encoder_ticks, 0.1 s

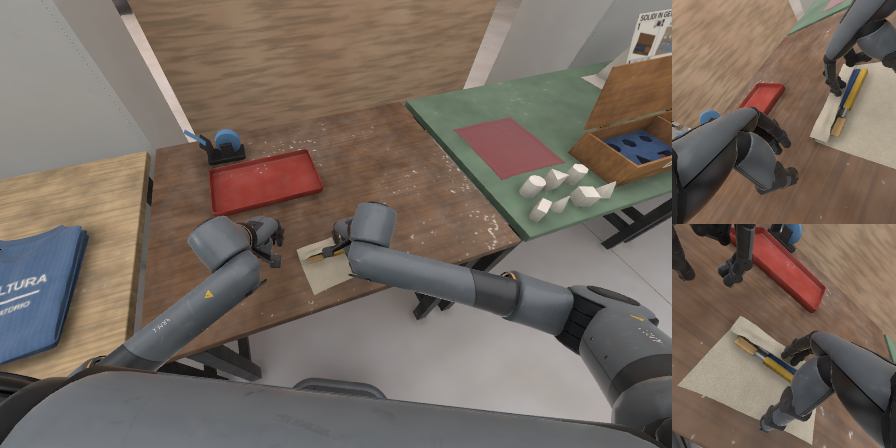R joints 37 37 -69 115 24 -75 58, 457 12 42, -15 -7 -99, 89 42 -17, 86, tips 17 -5 124, 28 98 125, 6 98 125, -13 41 67. L joints -11 41 -29 135 6 -72 41, 430 192 72, 0 0 -100, -100 9 0, 30, tips 17 -23 123, 26 -70 125, 6 -70 125, -13 -40 66. Torso joints 709. Base. Head 6 54. Camera 123 7 634, 58 6 -81, 10 -100 0
2469,2465,1260,3359,2317,1199,2702,86,17,-5,124,28,98,125,6,98,125,-13,41,67,1920,2517,1715,3586,2111,1229,2516,30,17,-23,123,26,-70,125,6,-70,125,-13,-40,66,709,0,0,2048,2112,2668

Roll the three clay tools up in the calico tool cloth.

2468,2463,1259,3355,2315,1202,2702,86,17,-5,124,29,98,125,6,98,125,-13,40,66,1920,2517,1715,3586,2111,1230,2516,31,17,-23,124,26,-70,125,6,-69,125,-13,-40,67,709,0,0,2048,2111,2667
